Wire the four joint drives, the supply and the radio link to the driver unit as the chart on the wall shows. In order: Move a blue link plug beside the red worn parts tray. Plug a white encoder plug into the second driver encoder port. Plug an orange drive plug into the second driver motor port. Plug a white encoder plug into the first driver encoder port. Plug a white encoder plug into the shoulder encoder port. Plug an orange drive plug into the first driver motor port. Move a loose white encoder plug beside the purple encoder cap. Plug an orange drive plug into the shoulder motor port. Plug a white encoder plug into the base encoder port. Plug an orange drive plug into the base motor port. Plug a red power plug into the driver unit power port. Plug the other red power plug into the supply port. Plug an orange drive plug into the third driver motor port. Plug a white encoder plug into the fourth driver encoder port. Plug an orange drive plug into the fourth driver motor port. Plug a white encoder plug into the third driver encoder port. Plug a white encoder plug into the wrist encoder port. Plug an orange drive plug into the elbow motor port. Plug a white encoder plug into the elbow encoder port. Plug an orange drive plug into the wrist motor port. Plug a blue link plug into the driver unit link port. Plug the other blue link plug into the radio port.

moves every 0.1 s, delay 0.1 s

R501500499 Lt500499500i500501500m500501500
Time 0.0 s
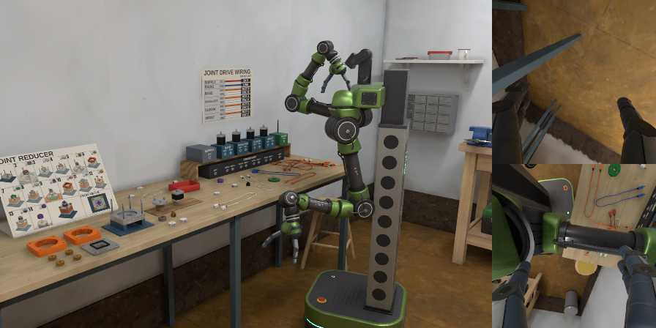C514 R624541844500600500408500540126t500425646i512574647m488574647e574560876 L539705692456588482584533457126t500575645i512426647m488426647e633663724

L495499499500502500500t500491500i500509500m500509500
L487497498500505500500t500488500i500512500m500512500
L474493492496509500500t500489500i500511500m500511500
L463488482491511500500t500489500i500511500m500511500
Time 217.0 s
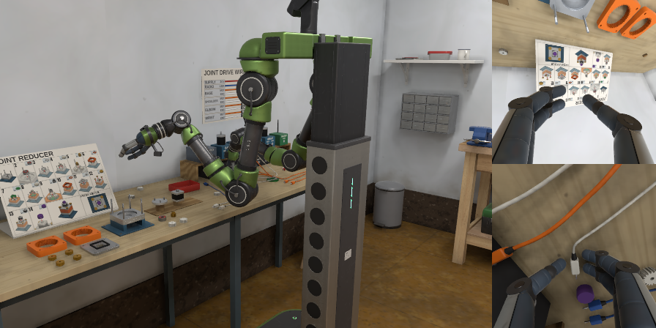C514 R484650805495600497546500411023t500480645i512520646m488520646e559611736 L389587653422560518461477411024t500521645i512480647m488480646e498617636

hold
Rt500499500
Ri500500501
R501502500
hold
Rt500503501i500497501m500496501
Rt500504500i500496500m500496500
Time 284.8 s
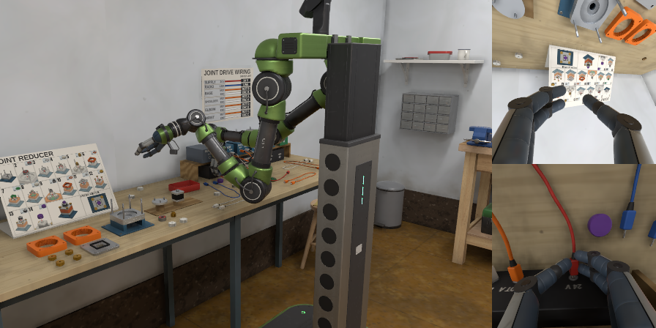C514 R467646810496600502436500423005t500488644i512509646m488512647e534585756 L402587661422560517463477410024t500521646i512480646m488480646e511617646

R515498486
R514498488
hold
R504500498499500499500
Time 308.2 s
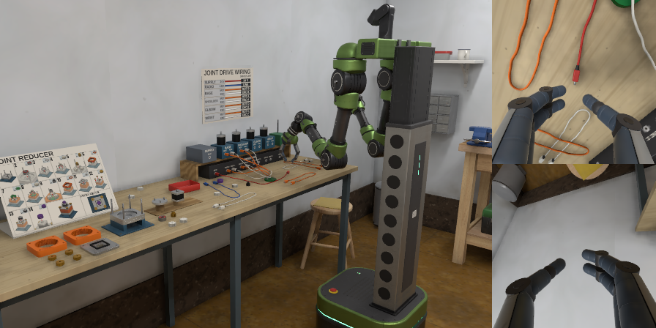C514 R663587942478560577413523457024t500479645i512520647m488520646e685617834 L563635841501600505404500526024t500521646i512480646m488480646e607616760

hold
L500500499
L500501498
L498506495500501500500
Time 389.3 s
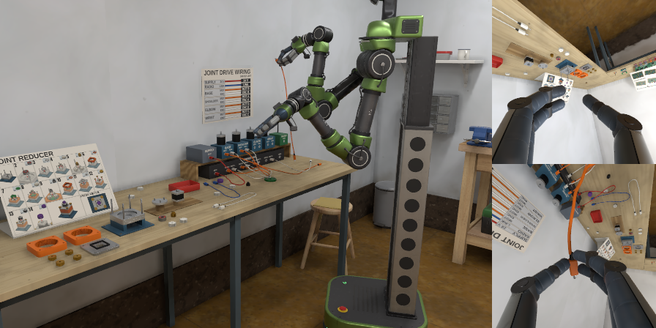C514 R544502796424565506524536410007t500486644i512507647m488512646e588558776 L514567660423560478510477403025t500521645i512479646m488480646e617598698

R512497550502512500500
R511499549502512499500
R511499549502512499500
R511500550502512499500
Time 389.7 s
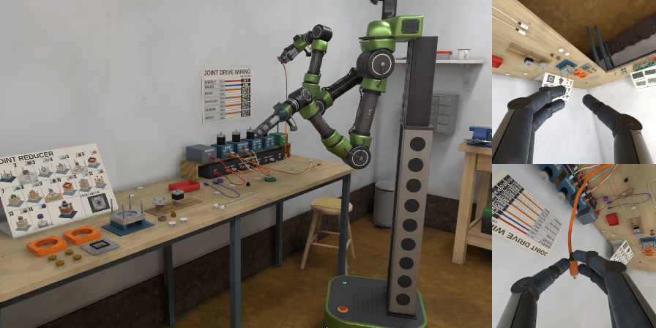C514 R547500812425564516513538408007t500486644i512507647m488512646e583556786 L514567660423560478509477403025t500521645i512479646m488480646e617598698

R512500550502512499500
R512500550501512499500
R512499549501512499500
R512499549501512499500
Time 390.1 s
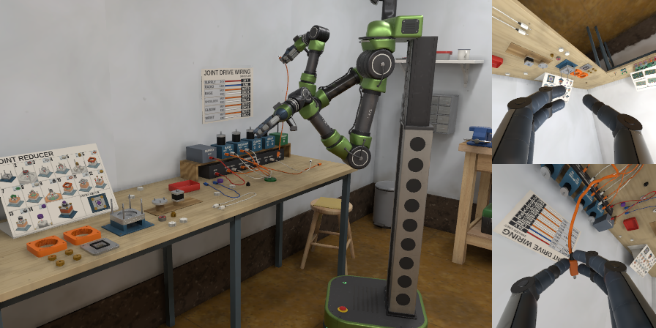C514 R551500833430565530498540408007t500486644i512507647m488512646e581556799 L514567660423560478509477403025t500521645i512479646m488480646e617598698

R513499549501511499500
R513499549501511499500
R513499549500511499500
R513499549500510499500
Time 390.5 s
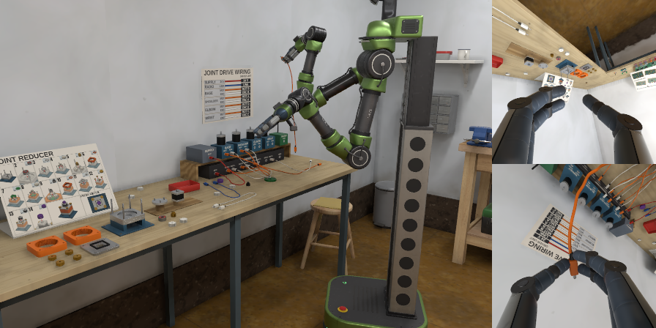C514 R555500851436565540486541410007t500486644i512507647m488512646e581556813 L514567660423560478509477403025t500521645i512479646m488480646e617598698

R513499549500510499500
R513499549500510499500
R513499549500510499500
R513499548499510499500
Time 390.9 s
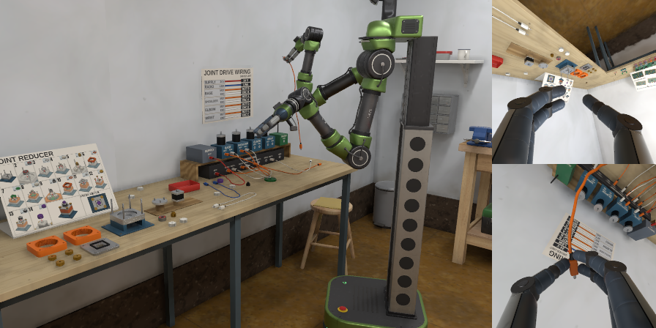C514 R560500869443567548475541412007t500486644i512507647m488512646e583556828 L514567660423560478509477403025t500521645i512479646m488480646e617598698

R513499548499510499500
R513499548499509499500
R513500548499509499500
R513503548498509499500
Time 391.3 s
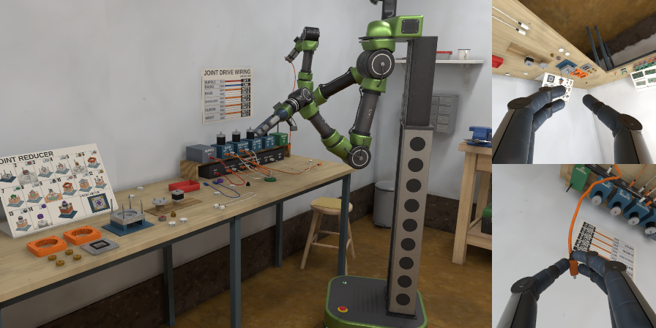C514 R564500887450568553465540415007t500486644i512507647m488512646e588555842 L514567660423560478509477403025t500521645i512479646m488480646e617598698

R513507548497510498500
R512516545495509498500
R511526539494508497500t500509497i500490496m500494498
R508539526494506497500t500508497i500491496
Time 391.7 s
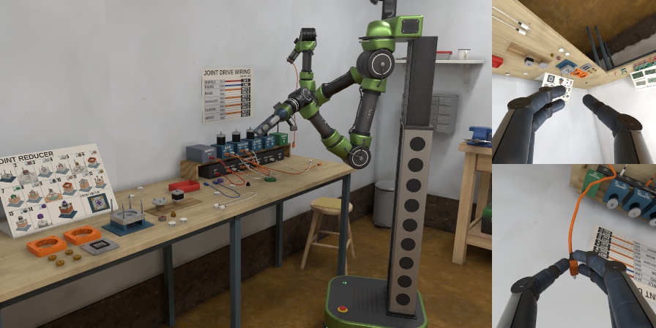C514 R569503904458572556456538418007t500486644i512507647m488512646e594555852 L514567660423560478509477403025t500521645i512479646m488480646e617598698

R506547512494504498500
R505553497494502499500
R505554486494501500500
R506553477494500500500
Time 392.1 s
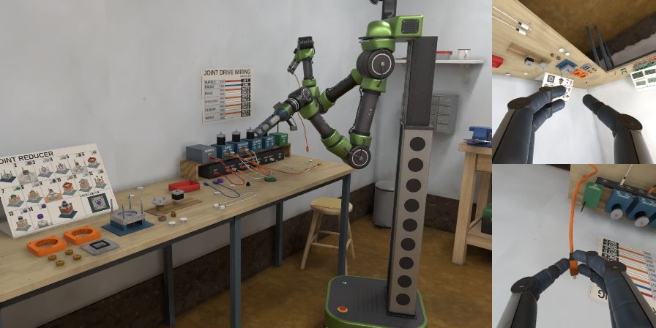C514 R571519911463577552452532418007t500486644i512507647m488512646e603564852 L514567660423560478510477403025t500521645i512479646m488480646e617598698

R507552473495500501500
R507551471494500500500
R507551471493500500500
R507550470493500499500
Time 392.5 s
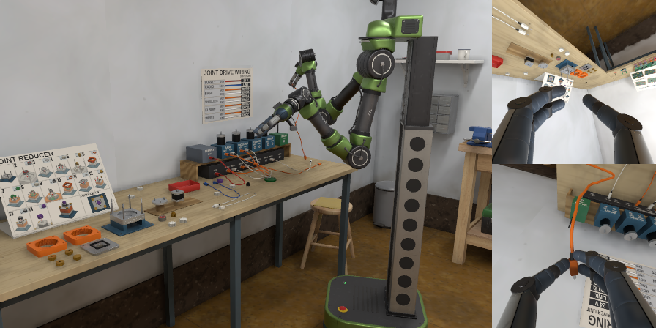C514 R573539902463580547452526416007t500486644i512507647m488512646e612578842 L514567660423560478510477403025t500521645i512479646m488480646e617598698

R507550469493500498500
R508550467492501498500
R508550466492500497500
R508550465492500497500
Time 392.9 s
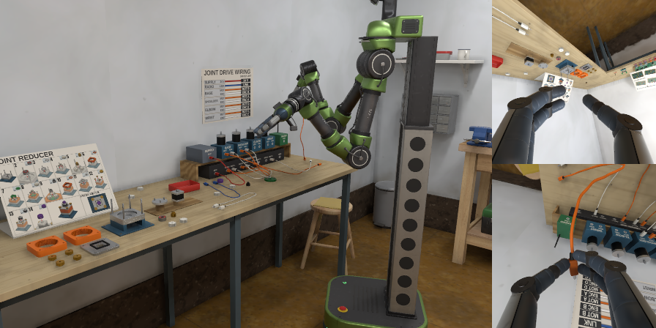C514 R575558891464585539452520414007t500486644i512507647m488512646e623588830 L514567660423560478510477403025t500521645i512479646m488480646e616598698

R506550465492499496500
R503550465492499496500
R499550467492499495500
R493549472492499495500
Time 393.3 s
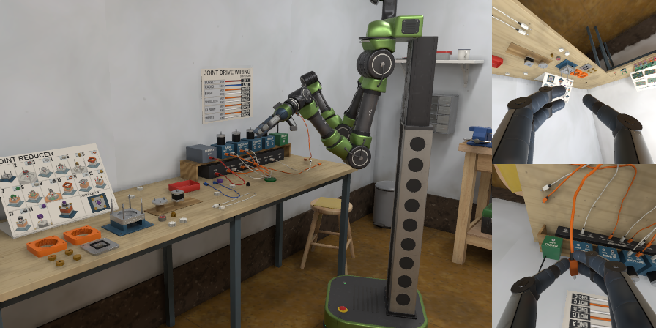C514 R577576878468589531453513413006t500486644i512507647m488512646e636595819 L514567660423560478510477403025t500521645i512479646m488480646e616598698

R486549478492500494500t500509497i500490496
R481549488492502494500t500508497i500491496
R478548497492504493500
R477547504492505494500t500510496i500490495m500493497
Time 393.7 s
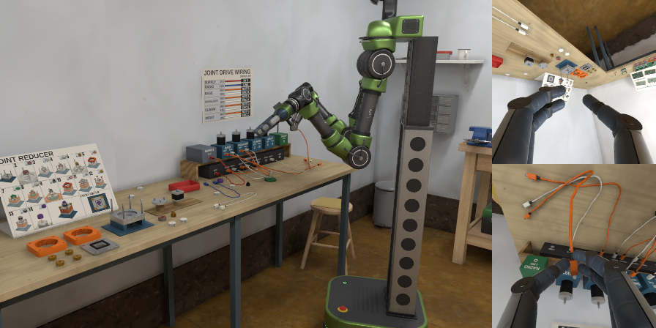C514 R573592870473594523454509412006t500486644i512507647m488512646e641597815 L514567660423560478510477403025t500521645i512479646m488480646e616598698

R477547509493506494500t500511496i500489495m500492497
R476547513493507494500t500513495i500488495m500491496
R477544514494507494500
R484529510496505497500t500512495
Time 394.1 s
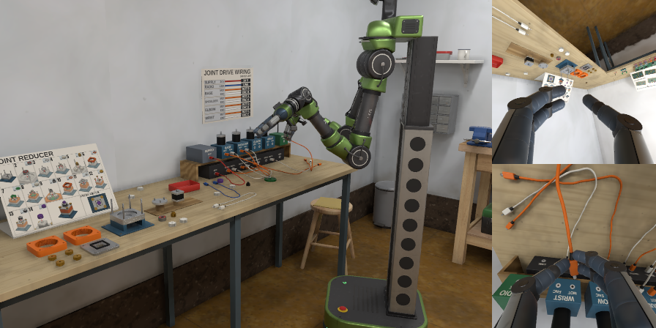C514 R564613872484598515448504415006t500486644i512507647m488512646e635595817 L514567660423560478509477403025t500521645i512479646m488480646e616598698

R493513505498502499500
R500502501
hold
hold
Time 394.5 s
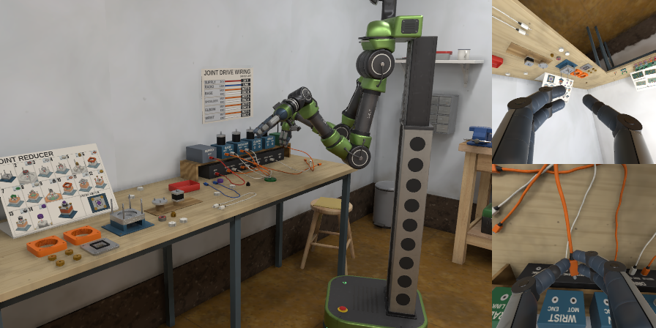C514 R559620875488599511444503417006t500486644i512507647m488512646e631593820 L513567660423560478509477403025t500521645i512479646m488480646e617598698

hold
hold
hold
hold
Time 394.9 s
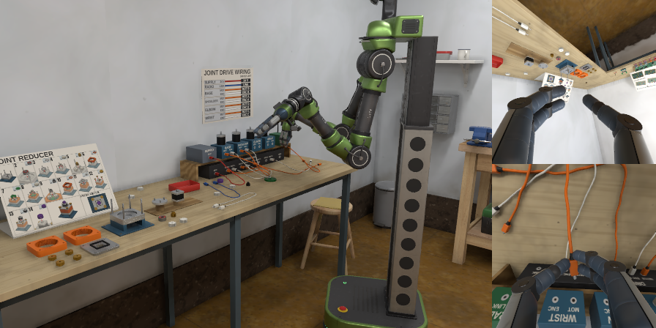C514 R559620874488599511444502417006t500486644i512507647m488512646e631594820 L514567660423560478510477403025t500521645i512479646m488480646e616598698

R491515507497503498500
R481532515495506495500
R474544520493508492500
R475546520493508492500
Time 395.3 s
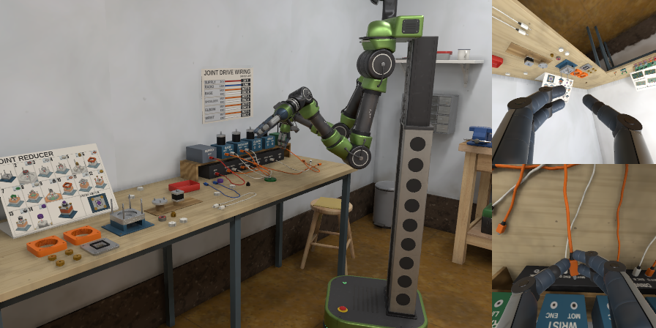C514 R557625877490599509442501419006t500486644i512507647m488512646e627592822 L514567660423560478510477403025t500521645i512479646m488480646e616598698

R480542516494506494500
R487536512496504497500
R492526507
R496516504
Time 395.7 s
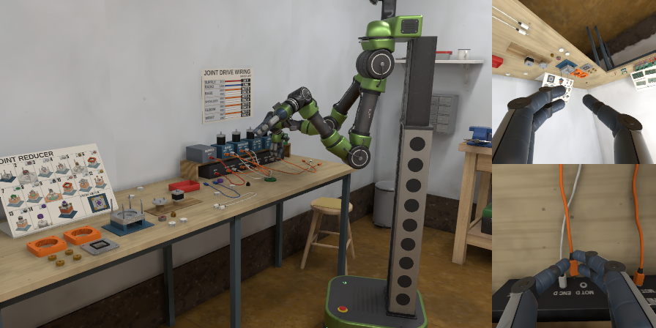C514 R548641883500600501435501424006t500486644i512507647m488512646e615584829 L513567660423560478509477403025t500521645i512479646m488480646e617598698

R498508501
hold
hold
hold
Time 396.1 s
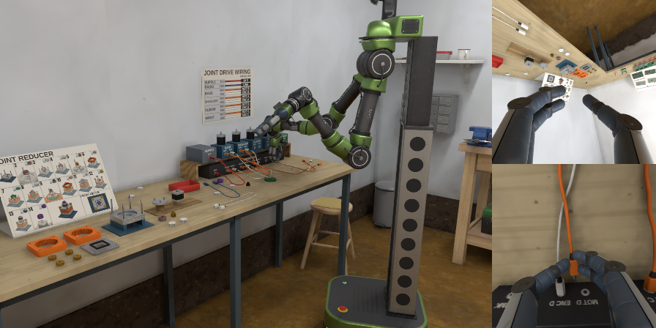C514 R547646884500600501435500424006t500486644i512507647m488512646e613583831 L514567660423560478510477403025t500521645i512479646m488480646e617598698

R501499500
R501499500
R497499499
R492499499500501500500
R486499499
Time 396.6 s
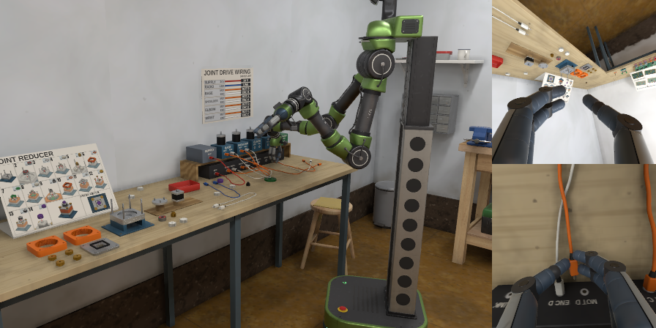C514 R546646884499600501435500424006t500486644i512507647m488512646e613583831 L514567660423560478510477403025t500521645i512479646m488480646e617598698

R483500501500502500500
R484499504500502500500
R488499506
R492499505
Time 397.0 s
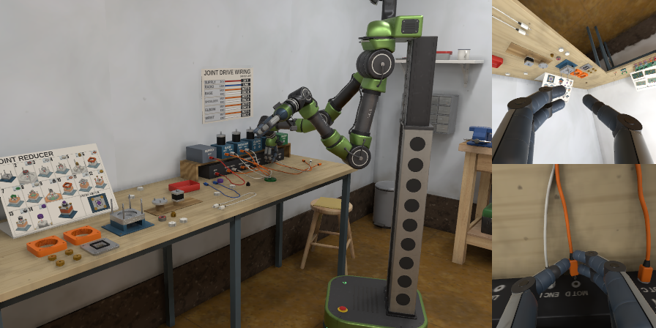C514 R540646885500600501433500426006t500486644i512507647m488512646e606578833 L513567660423560478510477403025t500521645i512479646m488480646e617598698

R495499505
R497498504501500502500
R497498503502500502500
R498498502502500502500
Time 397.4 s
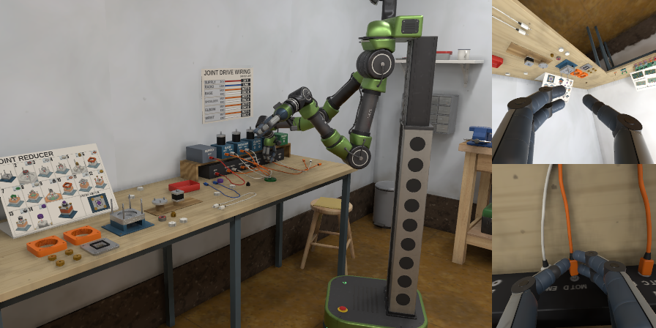C514 R538646886499600501433500426006t500486644i512507647m488512646e603575835 L514567660423560478510477403025t500521645i512479646m488480646e617598698

hold
R499498502
hold
hold
R498497503502500503500t500513494i500487494m500490496
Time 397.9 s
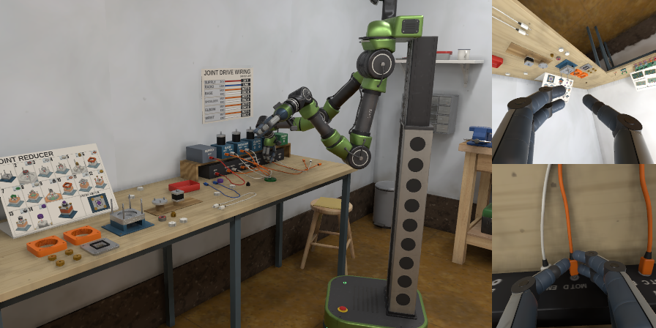C514 R538646886498600502433500426006t500486644i512507647m488512646e604575834 L514567660423560478510477403025t500521645i512479646m488480646e617598698

R496497504504500505500
R495496505505500505500
R494496506504500505500
R493496507
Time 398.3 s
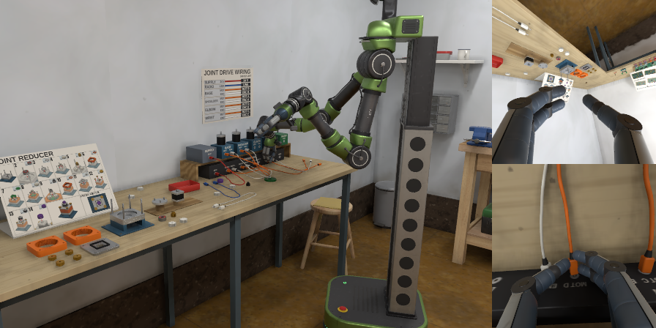C514 R538646887495600505433501426006t500486644i512507647m488512646e605577833 L514567660423560478510477403025t500521645i512479646m488480646e617598698

R492496508
R493496507
R495496506
R495497506
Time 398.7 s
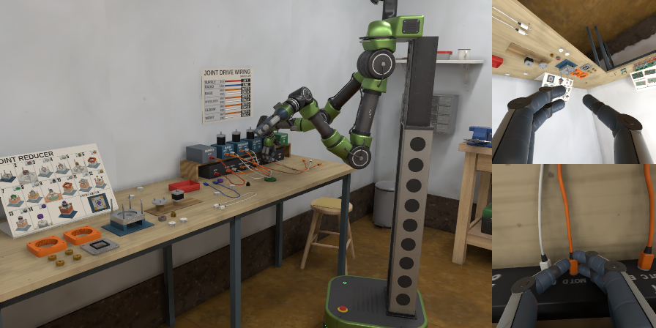C514 R537646888494600506433500426006t500487644i512507647m488512646e605577834 L514567659423560478510477403025t500521645i512479646m488480646e616598698

R495499505
R497499504
R499500502
R501500501
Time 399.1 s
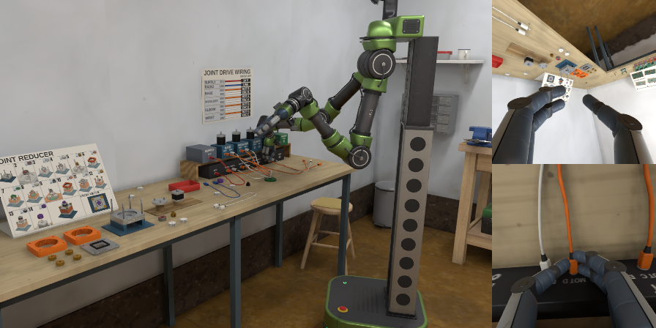C514 R537646887493600506433500426006t500486644i512507647m488512646e605576834 L514567659423560478510477403025t500521645i512479646m488480646e616598698

R502501500
hold
hold
hold
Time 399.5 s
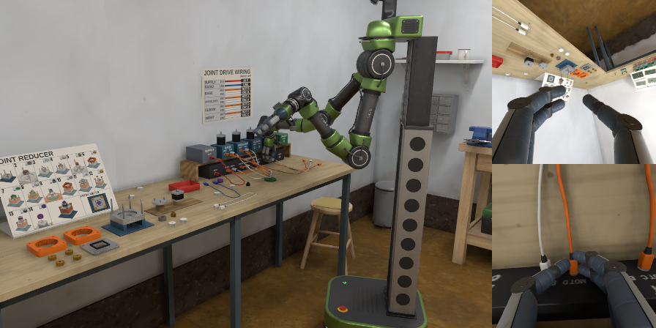C514 R537646887493600507433500426006t500487644i512507647m488512646e606578833 L513567660423560478510477403025t500521645i512479646m488480646e616598698

Rt500511495i500489495m500492496
Rt500504499i500499498m500498499
Rt500495501i500509500m500505500
Rt500492502i500513500m500508501
Rt500492502i500513501m500508501
Rt500495501i500509500m500505500
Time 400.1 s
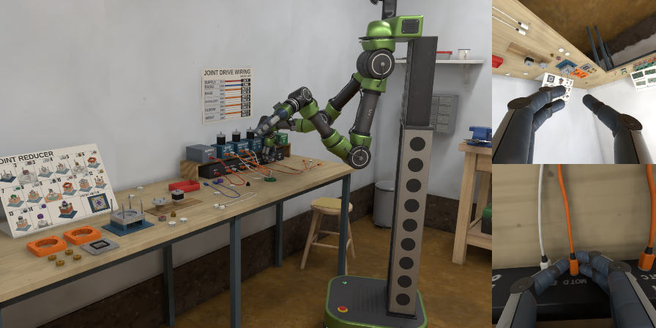C514 R537646888492599507433500426014t500483645i512513646m488516646e607578833 L514567660423560478510477403025t500521645i512479646m488480646e617598698

Ri500503500m500502500
hold
R503493497t500501500i500499500
R507483494
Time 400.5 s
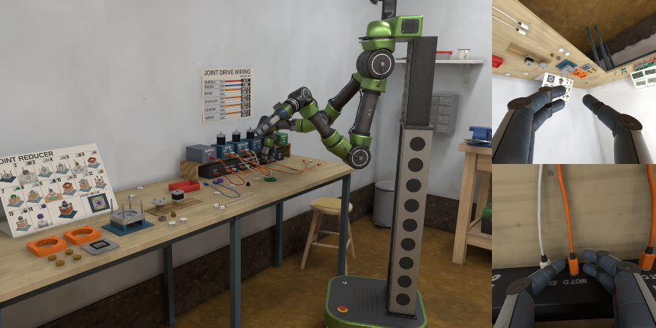C514 R537646888492599507433500426025t500478646i512521646m488520646e607578833 L514567660423560478510477403025t500521645i512479646m488480646e617598698

R513470488503499502500
R521459481508498505500
R528451477512496508500
R532447476514496510500
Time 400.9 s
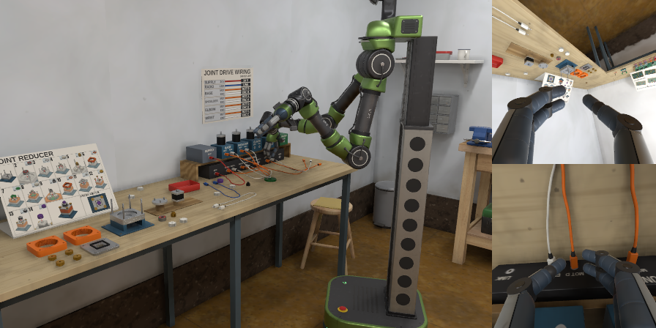C514 R540637884490599511434501425024t500479646i512520646m488520646e614584828 L513567660423560478510477403025t500521645i512479646m488480646e617598698

R533445482515496511500
R533444491515496511500
R532444502515495511500
R531445511515495510500
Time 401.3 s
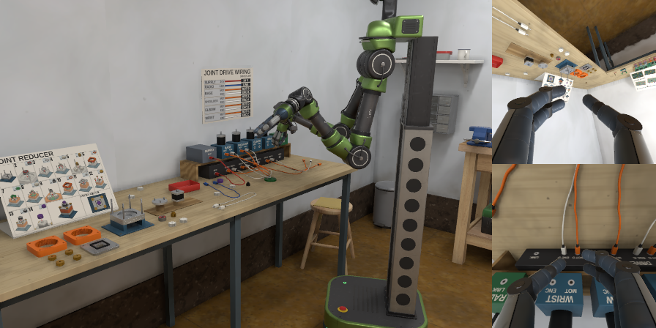C514 R552617878476593527437506422024t500479646i512520646m488520646e630593818 L514567660423560478510477403025t500521645i512479646m488480646e617598698

R530446518515495510500
R529446523515496511500
R529447526515496511500
R529448527515496511500
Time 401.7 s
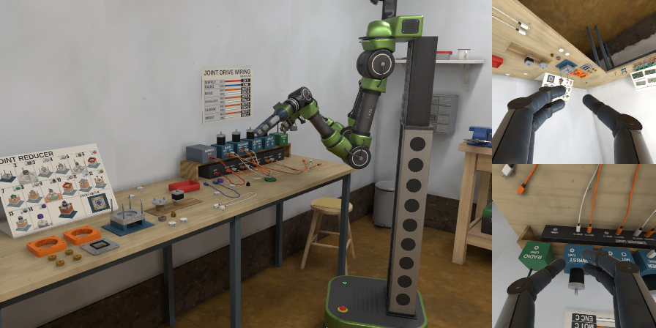C514 R562597883462582542441513420024t500479646i512520646m488520646e641597815 L514567660423560478510477403025t500521645i512479646m488480646e616598698

R528448527516495511500
R527448527516495511500
R525453524513496509500
R521461520509498506500
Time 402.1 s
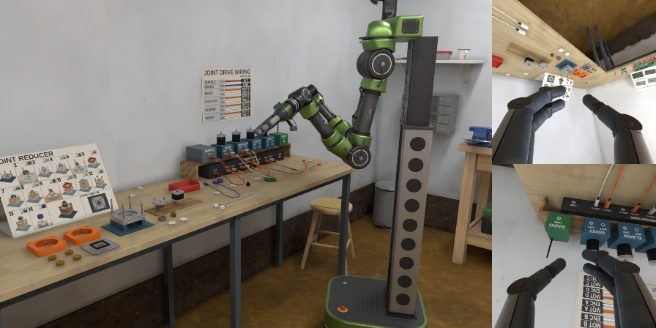C514 R571578893449567553444520420024t500479646i512520646m488520646e648598814 L514567660423560478510477403025t500521645i512479646m488480646e616598698

R515473514505499504500
R508486507503500502500
R503495502
hold
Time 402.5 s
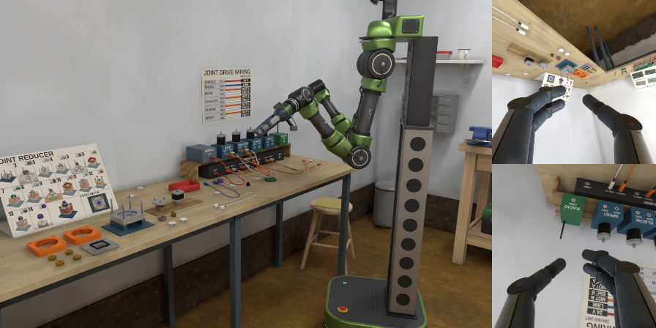C514 R577567899443560557444523420024t500479646i512520646m488520646e648598815 L514567660423560478510477403025t500521645i512479646m488480646e616598698

hold
hold
hold
B500501500
B500506498
